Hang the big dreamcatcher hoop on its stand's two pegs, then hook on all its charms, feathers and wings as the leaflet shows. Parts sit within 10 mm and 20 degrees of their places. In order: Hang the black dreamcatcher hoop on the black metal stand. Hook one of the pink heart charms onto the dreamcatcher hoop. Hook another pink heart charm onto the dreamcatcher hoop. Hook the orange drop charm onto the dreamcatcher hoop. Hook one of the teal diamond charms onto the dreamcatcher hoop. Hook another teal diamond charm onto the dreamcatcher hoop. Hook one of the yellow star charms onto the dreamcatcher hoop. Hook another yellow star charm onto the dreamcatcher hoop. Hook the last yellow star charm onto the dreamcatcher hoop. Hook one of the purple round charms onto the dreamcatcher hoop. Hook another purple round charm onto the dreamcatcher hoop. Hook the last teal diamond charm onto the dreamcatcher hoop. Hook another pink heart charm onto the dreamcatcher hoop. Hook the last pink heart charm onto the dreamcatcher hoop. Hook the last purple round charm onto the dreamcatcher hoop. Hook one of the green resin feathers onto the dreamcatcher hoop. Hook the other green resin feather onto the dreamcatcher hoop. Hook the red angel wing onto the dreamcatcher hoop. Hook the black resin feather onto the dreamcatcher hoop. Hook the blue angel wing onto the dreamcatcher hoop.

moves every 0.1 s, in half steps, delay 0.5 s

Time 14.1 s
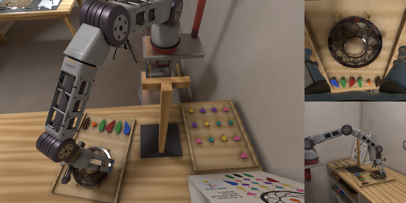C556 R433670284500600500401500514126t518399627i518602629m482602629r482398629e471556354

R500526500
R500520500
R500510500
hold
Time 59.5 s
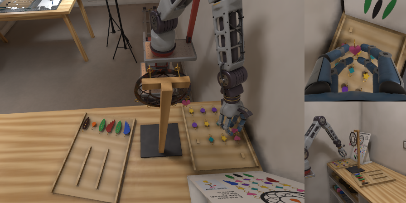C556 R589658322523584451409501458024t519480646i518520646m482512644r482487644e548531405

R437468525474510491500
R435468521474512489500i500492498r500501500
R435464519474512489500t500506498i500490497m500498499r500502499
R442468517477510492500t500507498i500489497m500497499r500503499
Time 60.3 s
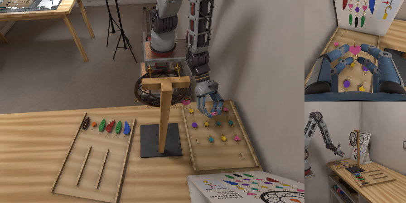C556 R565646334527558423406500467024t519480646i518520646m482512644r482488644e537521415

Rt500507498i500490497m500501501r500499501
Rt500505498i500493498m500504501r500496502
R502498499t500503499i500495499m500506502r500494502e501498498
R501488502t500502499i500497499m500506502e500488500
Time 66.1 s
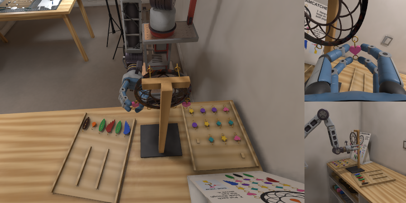C556 R487608319506500400406467494024t519480647i518520647m482514645r482486645e491518405

Ri500494498m500498499r500502500
R501500502t500505499
R501500504
R500498506
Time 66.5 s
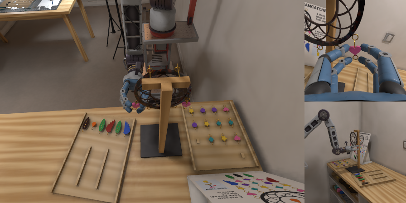C556 R488610319506499400404472494025t519480647i518520647m482516646r482483646e491518404

R498498507
R498498507t500503499i500496499m500501500r500499500
R500498506t500502499r500498500
R500496506501500504500i500497499m500502501
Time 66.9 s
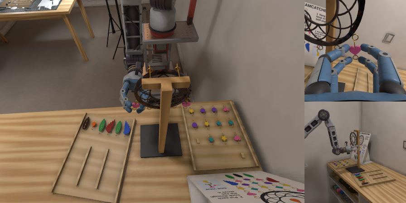C556 R488610319506499400404472494024t519480647i518520647m482514645r482485645e491518405

R497496505501500510500m500502501
R495492504500500515500t500504499i500495499m500499500r500501500
R494492500498500515500i500494498r500502499
hold
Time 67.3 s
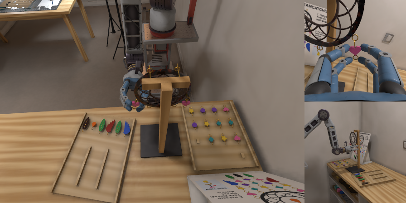C556 R487609320506499400404472494024t519480647i518520647m482515645r482485645e491518405

Rt500504499r500502500
hold
hold
R501498498
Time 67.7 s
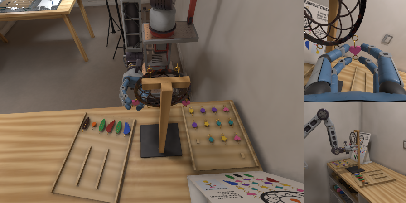C556 R487608321506500400407465494024t519480647i518520647m482516646r482484645e491516407

R500496494t500503499i500496499m500501500r500499500
R500496492r500498500
R500500492i500497500m500502501r500497501
R502500491
R501500489i500496499r500499500
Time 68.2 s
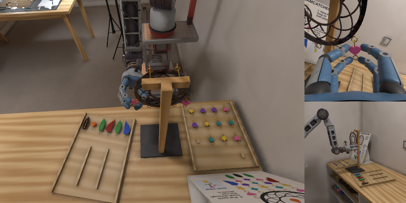C556 R486608321506500400407463494024t519480647i518520646m482514645r482486645e491516407

R499500490
R500502492t500502500
R501502496i500497499r500499500
Ri500496499
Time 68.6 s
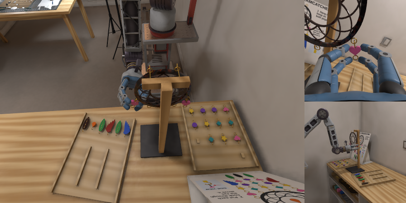C556 R487607319506500400407463494025t519480647i518521647m482516646r482484646e491516406

R501504502501502496500t500503499i500497499
R502508501501500489500t500502499m500501500
R505508503500500485500
R504506501500500485500i500498499
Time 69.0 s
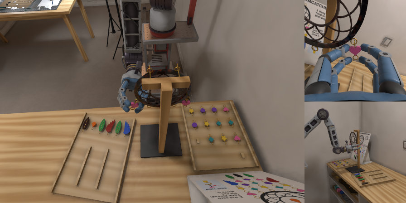C556 R487607318506500400407463494024t519480647i518520647m482516646r482483646e492517406

R504504501502500491500t500503499i500496499m500500499
Rt500504499i500494499m500497499r500503500
Rt500505499
hold
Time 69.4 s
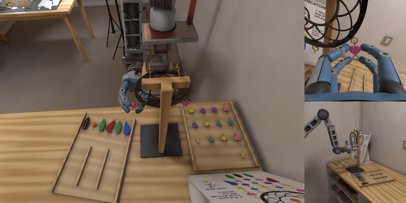C556 R487608318506500400406467494025t519480647i518520647m482517646r482483646e492518405

Rt500503499i500495499
Rt500501499i500498499m500501500r500499500
Rt500499500i500500499m500502500r500498500
Rt500499500i500501500r500497500
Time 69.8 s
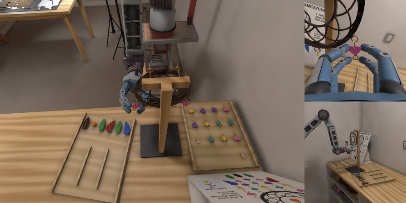C556 R488609318506500400404472494024t519480647i518520647m482516646r482484646e492518405

Rt500499500i500501500m500502500
Rt500499500i500501500m500502500r500497500
Rt500497500i500503500m500504500r500496500
Rt500496500i500504500m500507501r500493501
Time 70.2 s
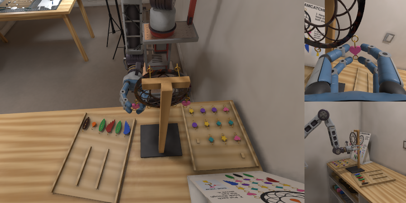C556 R488609318506500400404472494025t519480647i518520647m482515645r482485646e492518405

Rm500507501
Rr500495501
hold
Rm500502500
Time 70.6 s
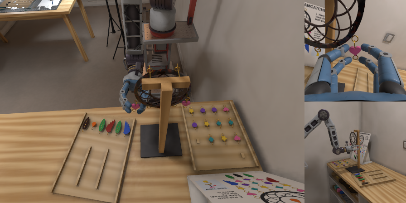C556 R488609318506500400404472494027t519478647i518522647m482517645r482482646e492518405

hold
R499500504
R498500509
R500500513
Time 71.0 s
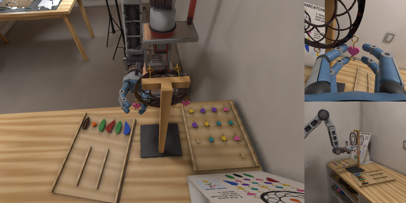C556 R488609318506500400404472494035t519475647i518525647m482524646r482476647e492518405

R499500517
R499500523
R498500528
R498500528
R498500528
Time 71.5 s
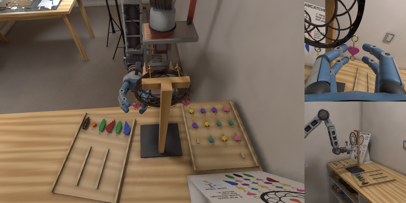C556 R487609319506500400404472494035t519475647i518525647m482525646r482475647e492518405

R499500517
R500500506
hold
hold
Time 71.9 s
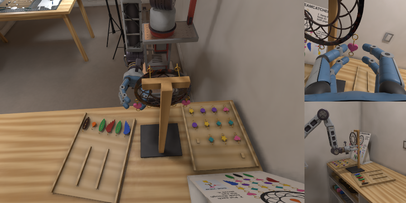C556 R487609324506500400404472494035t519475647i518525647m482525646r482475647e490517406

hold
hold
hold
hold
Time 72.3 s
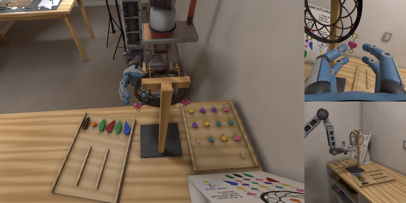C556 R487609327506500400404472494035t519475647i518525647m482525646r482475647e490516407

hold
R491504498503504497500
R482508497507508494500t500501500i500499500
R472512498511514488500
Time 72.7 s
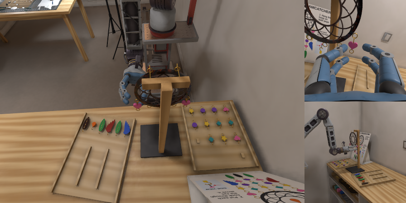C556 R487609327506500400404472494035t519475647i518525647m482525646r482475647e490516407

R463518496516518485500m500499501r500501500
R456524499520520484500
R452526500523522485500t500501500i500499500m500499500
R451528502523524485500m500499500r500501500
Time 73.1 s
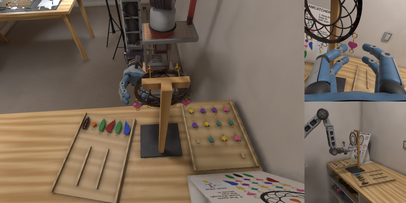C556 R486610327504501400404474496035t519475647i518525647m482525646r482475647e490516407

R453532504523524485500m500498500
R454536505525524484500t500501500i500499500m500499500r500501500
R456536507525522484500t500501500i500499500m500498500r500501500
R459538508527522486500i500499500r500501500
